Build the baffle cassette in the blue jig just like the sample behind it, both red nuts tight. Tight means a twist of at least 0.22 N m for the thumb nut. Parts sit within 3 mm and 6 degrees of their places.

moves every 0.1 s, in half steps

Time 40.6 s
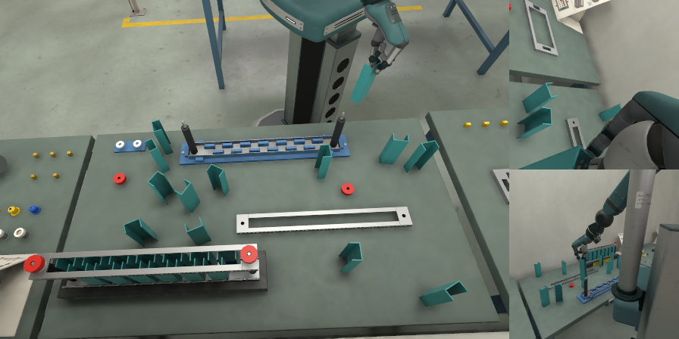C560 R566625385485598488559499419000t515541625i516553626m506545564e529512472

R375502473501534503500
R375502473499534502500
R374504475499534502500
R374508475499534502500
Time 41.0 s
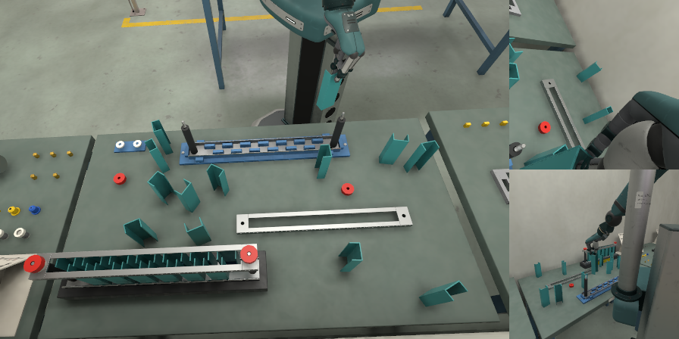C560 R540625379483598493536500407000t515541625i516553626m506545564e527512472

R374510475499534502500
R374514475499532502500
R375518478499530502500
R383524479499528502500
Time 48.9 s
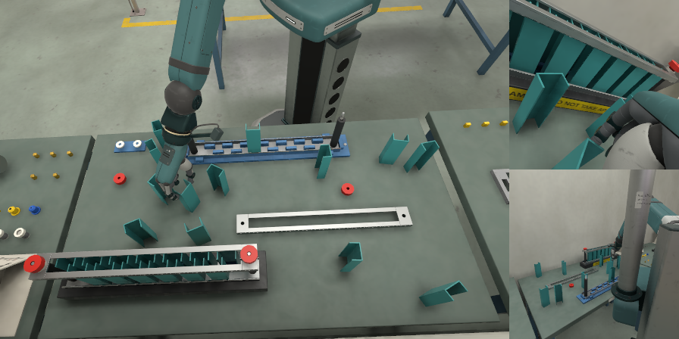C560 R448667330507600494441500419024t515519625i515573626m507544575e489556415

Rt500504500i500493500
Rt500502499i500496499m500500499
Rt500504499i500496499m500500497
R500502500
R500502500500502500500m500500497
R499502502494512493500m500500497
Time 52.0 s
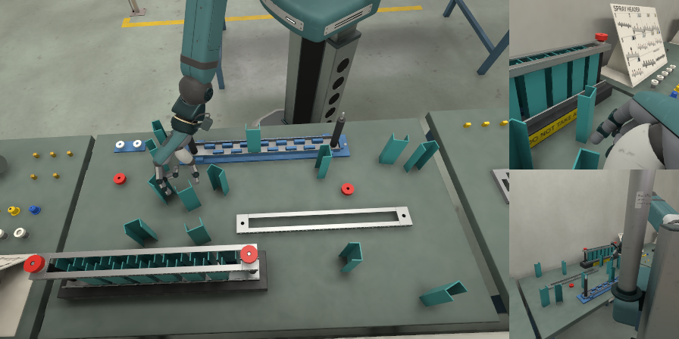C560 R447664331521582447408499462036t515512624i515582626m506544574e489553418

R499484502
R500494500
hold
hold
R502498496511490505500t500506500i500495500
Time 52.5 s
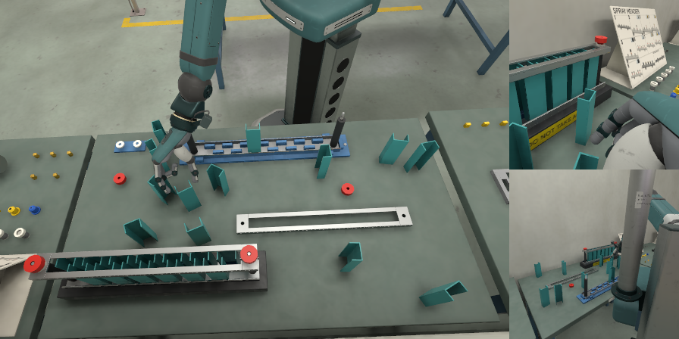C560 R447662331521582447408500462036t515512624i515582626m506544574e489551419

R500494494522480509500t500512500i500489500
R499494491527474514500i500488500
R499494493526474515500t500511500i500487500
R500494494524472515500t500510500i500493500
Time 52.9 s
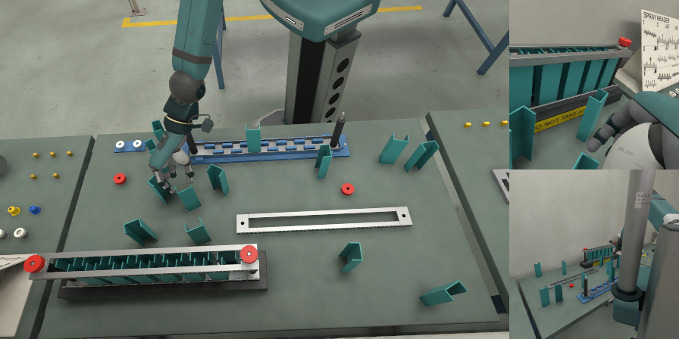C560 R447662330520592468416499445016t515525625i515569626m506544574e490551418

R501494492522472516500t500505500i500493499
R503496493520470515500t500504500
R503496493519470517500t500501499i500495499
R501494492517470516500t501502499i501495499m500500498
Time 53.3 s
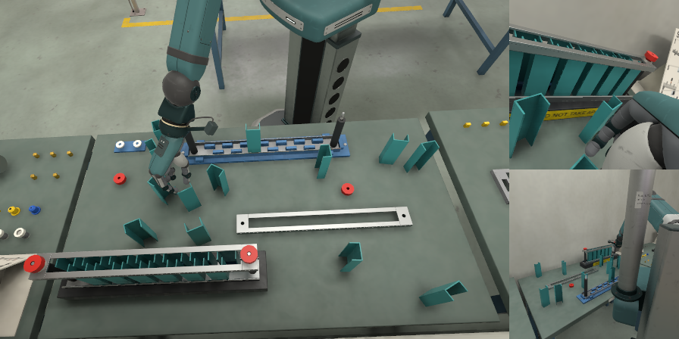C560 R448661329514598485430499429008t515530624i515563625m506544574e490552418

R503494493516470518500i500499500m501500500
R502496494515468517500t500503500i500499500m500500498
R504496495514468519500m500500497
R504496495512468518500t500500501i500501501m500500501
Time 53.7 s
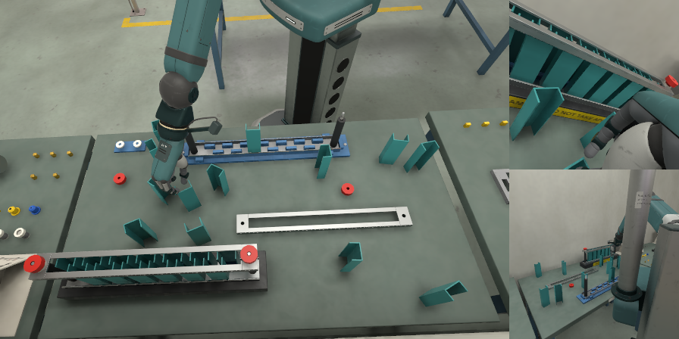C560 R448660328503600498448500415005t515533624i516561625m506544571e491553417

R505496493511468520500t500501500i500498500m500500501
R505496493510468522500t500499500i500501500m500500502
R504498495509468521500t500499500m500500501
R503496497509468521500
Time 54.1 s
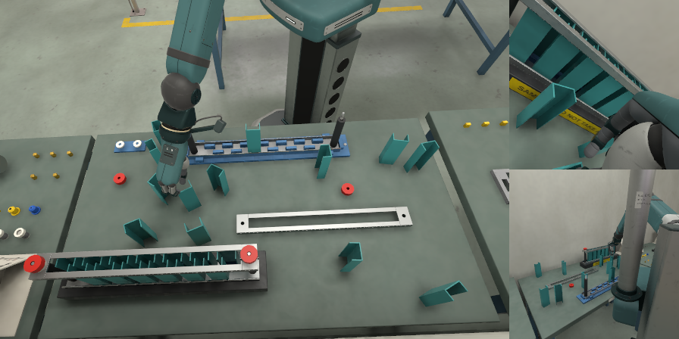C560 R448659327490599503466500406006t515532624i516562625m506544573e492553416

R505496498506468522500
R505498498505468524500
R505498498503470523500
R505498498502470525500
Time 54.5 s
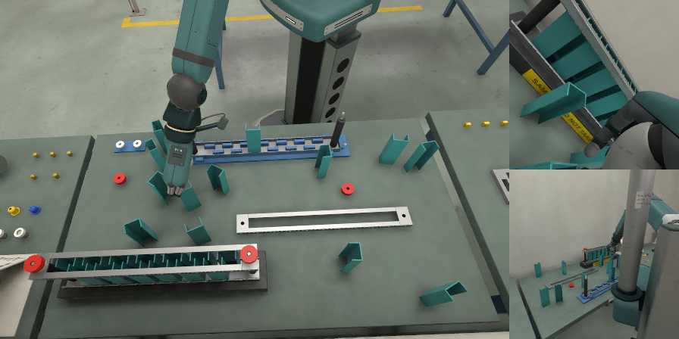C560 R448659327471596502491500400006t515531624i516562625m506544574e493552416

R505498498501472524500
R503498499500482515500
R500498500
hold
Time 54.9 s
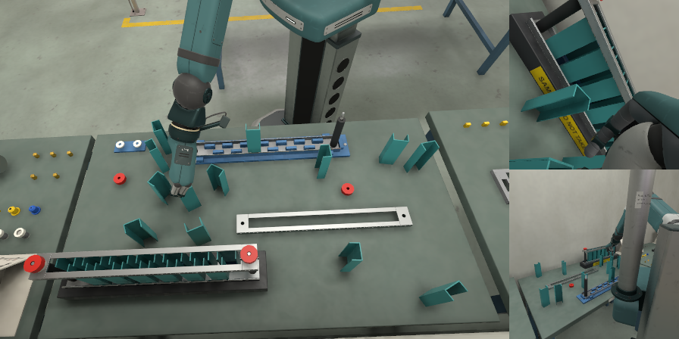C560 R448658327462592499501500400006t515531624i516562625m506544574e494551416

hold
R500518500
R499536502
R499546502
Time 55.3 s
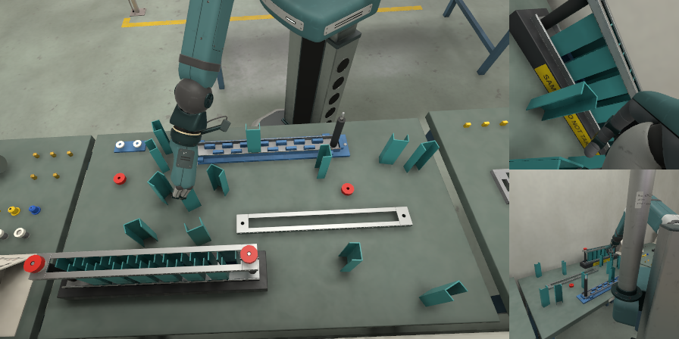C560 R448663327462592499501500400006t515531624i516562625m506544574e493553415

R499542502t500505500i500496500
R504524502500500500500
R507508503
R507500503t500504500i500496500
